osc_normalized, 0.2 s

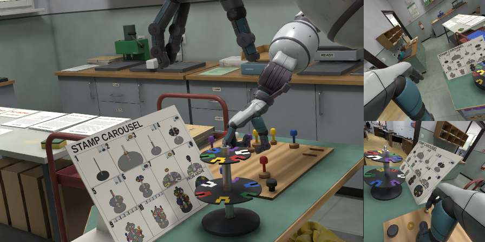R 625 -8 99, -12 23 -97, 87 48 1, 25, tips 24 27 133, 25 90 136, 9 54 92. L 511 605 489, 0 0 -100, -100 0 0, 119, tips 21 14 152, 30 -130 154, 6 -130 154. Base. Camera 241 1377 590, 38 -89 -25, -93 -37 -10

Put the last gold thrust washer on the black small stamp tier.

[0.002, -0.033, -0.023, -0.008, -0.003, 0.010, 0.61, 0.000, 0.000, 0.000, -0.001, -0.010, -0.005, 0.000, 0.000, 0.000, 0.000, 0.000, 0.000, 0.000, 0.000, 0.000, -1.00, 0.000, 0.000, 0.000, 0.000, 0.000, 0.000, 0.000, 0.000, 0.000, 0.000, 0.000, 0.000]
